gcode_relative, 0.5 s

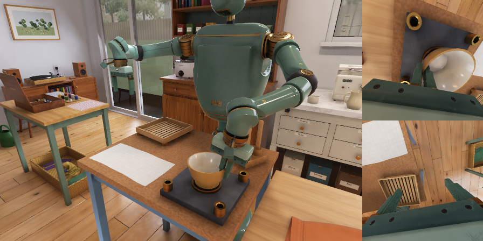R 422 -382 1089, 0 0 -100, 0 -100 0, 110. L 573 252 937, 0 -18 -98, 1 -98 18, 6. Base. Camera 1102 479 1334, -75 -55 -36, -59 81 -1

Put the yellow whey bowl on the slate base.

T2 G91 G1 X0.1 Y1.5 Z-12.2 A-0.1 B-0.2 C0.0 S0.0
